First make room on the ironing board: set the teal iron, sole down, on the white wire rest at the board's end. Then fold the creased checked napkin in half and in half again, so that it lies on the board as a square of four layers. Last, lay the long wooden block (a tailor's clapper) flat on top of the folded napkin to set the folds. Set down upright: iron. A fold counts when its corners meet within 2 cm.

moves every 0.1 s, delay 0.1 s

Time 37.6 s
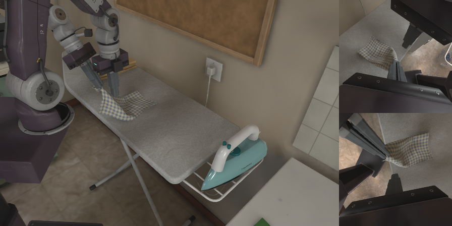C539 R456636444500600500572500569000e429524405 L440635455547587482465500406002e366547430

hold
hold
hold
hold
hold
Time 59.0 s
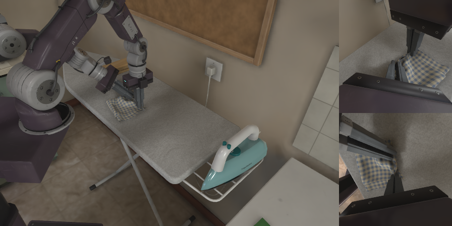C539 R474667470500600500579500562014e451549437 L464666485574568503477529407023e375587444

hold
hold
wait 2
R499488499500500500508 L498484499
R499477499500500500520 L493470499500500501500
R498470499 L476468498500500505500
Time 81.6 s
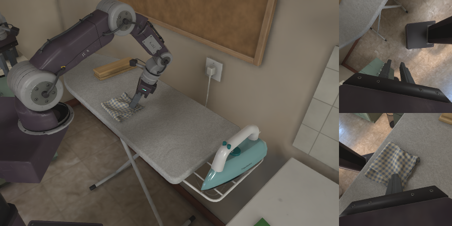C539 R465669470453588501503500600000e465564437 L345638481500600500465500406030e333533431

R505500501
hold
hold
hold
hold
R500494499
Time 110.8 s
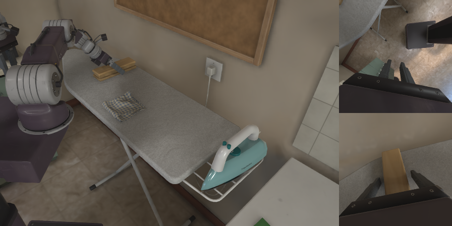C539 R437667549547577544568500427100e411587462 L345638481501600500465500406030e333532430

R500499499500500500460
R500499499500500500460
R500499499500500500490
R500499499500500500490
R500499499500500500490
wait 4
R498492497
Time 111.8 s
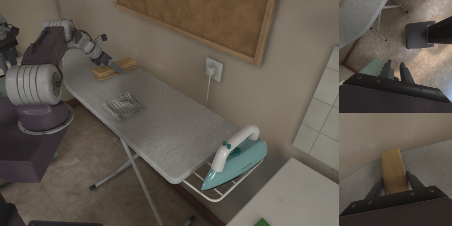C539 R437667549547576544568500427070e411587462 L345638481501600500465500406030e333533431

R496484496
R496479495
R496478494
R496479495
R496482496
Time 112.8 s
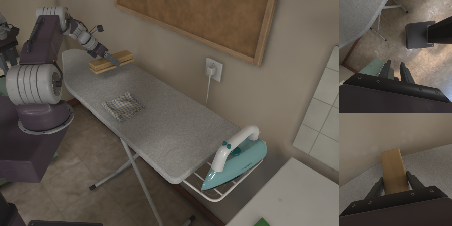C539 R435656547547577544568500427070e410576460 L345638481501600500465500406030e333532430

R504497486500510500500
R509496474500519500500
R511496468500524500500
R512496465500526500500
R512496465500527499500
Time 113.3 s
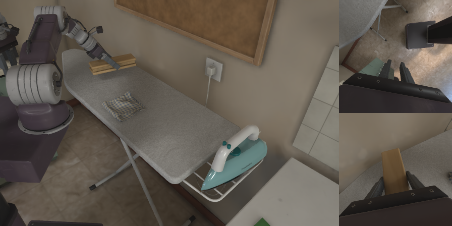C539 R439655537557577529545500411070e408575459 L345638481501600500465500406030e333532430

R512496465500527499500
R511497464500526500500
R511496464500526500500
R511496464500527500500
R511497464500527500500
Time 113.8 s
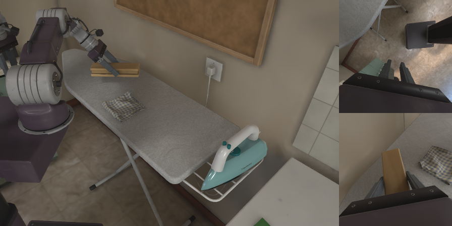C539 R446654519564577499497500400070e409578460 L345638481501600500465500406030e333532430

R510497464500526500500
R509497464499526499500
R509497465499527499500
R509498465500527500500
R508498465500526500500
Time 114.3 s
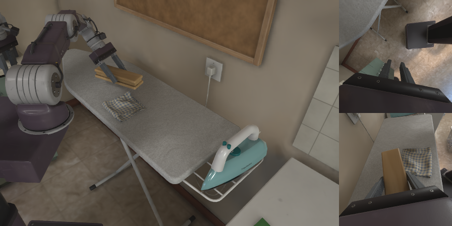C539 R451654503557577471454500411070e415582461 L345638481501600500465500406030e333532430

R507497464500526500500
R507497465500527500500
R507498466500527500500
R506498466499526500500
R506498467499526500500
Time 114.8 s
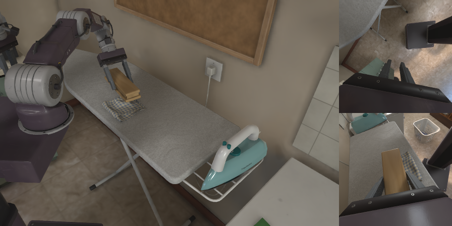C539 R456654483534577446415500448070e425579461 L345638481501600500465500406030e333532430

R506502470500524500500
R505508474500521500500
R502513484500513500500
R500517493
R499515498
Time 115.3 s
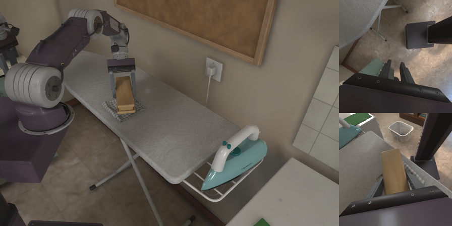C539 R459658471512577437402500480070e436577458 L345638481500600500465500406030e333532431

R499511500500500499500
R499508500
R499507499
R499507499
R499507499
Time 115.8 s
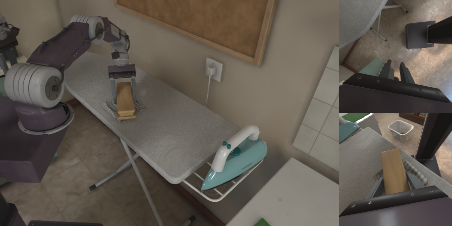C539 R459665471513577437402500480070e436582459 L345638481500600500465500406030e333532431

R499504499
hold
R499499499
hold
hold
R499500499500500500523
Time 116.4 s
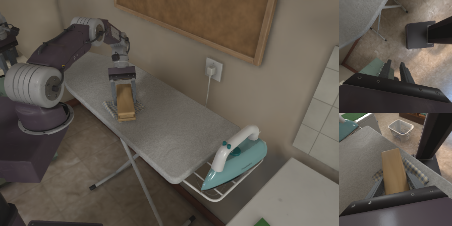C539 R459667471513577437402500480070e436584459 L345638481500600500465500406030e333533431

hold
hold
hold
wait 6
R499485499
R500470498501500501500
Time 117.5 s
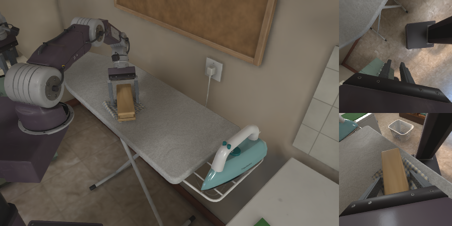C539 R458666471513577437402500480093e436584459 L345638481500600500465500406030e333533431

R503463497502498502500
R508465496504497503500
R519475495509493506500
R528487493514489510500
R533493492517487511500
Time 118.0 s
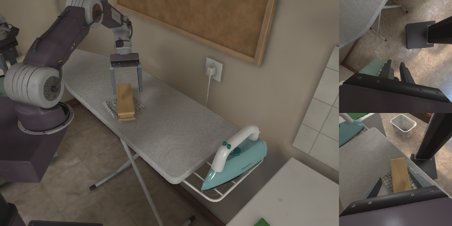C539 R464651470511584447404495472093e438566454 L345638481501600500465500406030e333533431

R534495492517487510500
R533495493517487508500
R532494493518486507500
R532493493518485506500
R532493493518485506500
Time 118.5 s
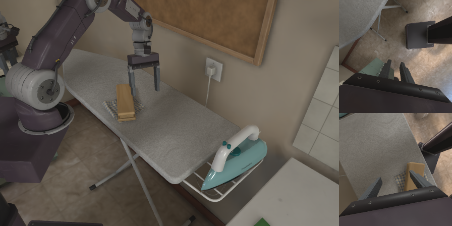C539 R483649467505597478416492447093e449549438 L345638481501600500465500406030e333533431

R528494494516487504500
R523495495513490503500
R513497497507494501500
hold
hold
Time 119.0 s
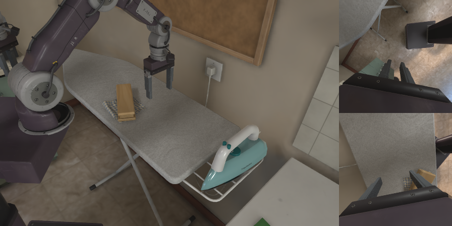C539 R495647465500600500427500431093e456544427 L345638481500600500465500406030e333533431

hold
hold
hold
R493504501500505505484
R486509503498510509468
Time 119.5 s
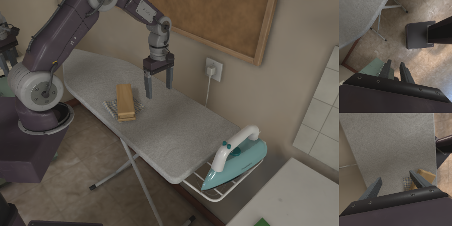C539 R494647465499600500427499432093e456544427 L345638481500600500465500406030e333533431

R484511504497513510500
R484511504497513511476
R483511504497513511500
R483511503496513511484
R484511503495512511500
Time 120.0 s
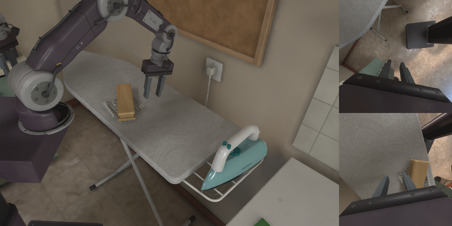C539 R486654467479598496415480452030e461552432 L345638481500600500465500406030e333533431

R484511504495512510484
R484511504494512510500
R484511504494512510488
R483513503494511509500
R482516502495509508500
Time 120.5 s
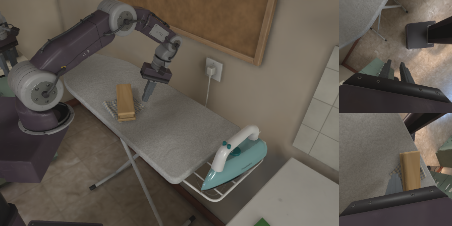C539 R478660470460591492412459475000e465564436 L345638481500600500465500406030e333533431

R484517500497505505500
R488515499
R493512498
R497509498
R500505500
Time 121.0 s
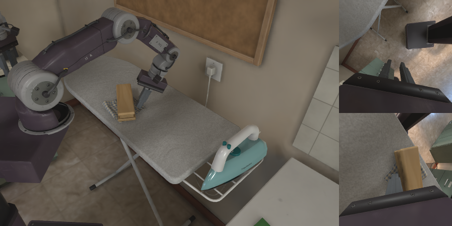C539 R472668470454588490413453482000e467571439 L345638481500600500465500406030e333533431

R502501501
R503501502
R505500503
R504493502
R504484500501500499513
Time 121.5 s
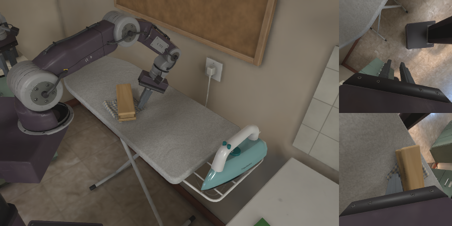C539 R473669471454588490414453482000e467574439 L345638481501600500465500406030e333533431

R506479497503496496500
R510479495505492493529
R513482494506490491500
R515485494506489490517
R516486494506487490500
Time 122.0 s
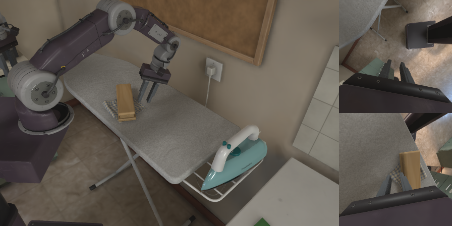C539 R479659469464593493412464469043e465564436 L345638481500600500465500406030e333533431

R516485494506487489516
R515485494505487489500
R515485493504487489516
R515485494504487489500
R516485494504488489514
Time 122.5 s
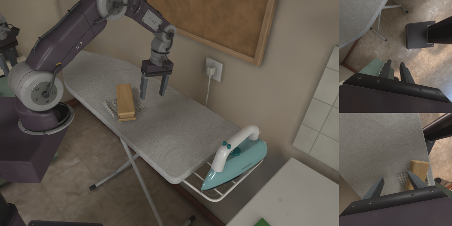C539 R488652467485599497418485445078e460552431 L345638481500600500465500406030e333533431

R515486494503488489500
R513487494502489490500
R507492496501493494500
R502496498
hold
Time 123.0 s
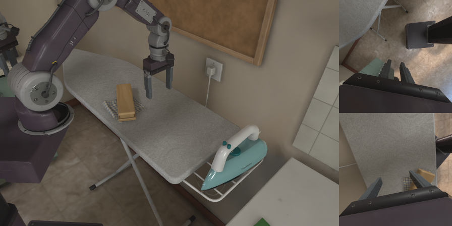C539 R494647465500600501428500431092e456544427 L345638481500600500465500406030e333533431

hold
hold
hold
hold
hold
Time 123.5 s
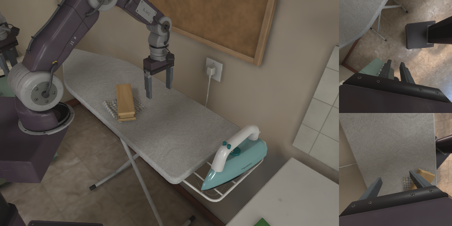C539 R495647465500600500427500431092e456544427 L345638481500600500465500406030e333533431

hold
hold
hold
R499499499
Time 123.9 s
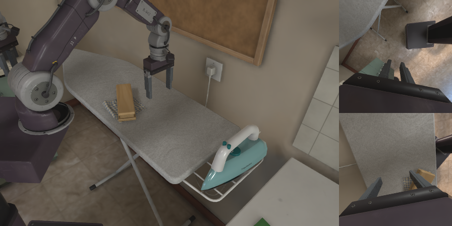C539 R495647465500600500427500431092e456544427 L345638481500600500465500406030e333533431

done
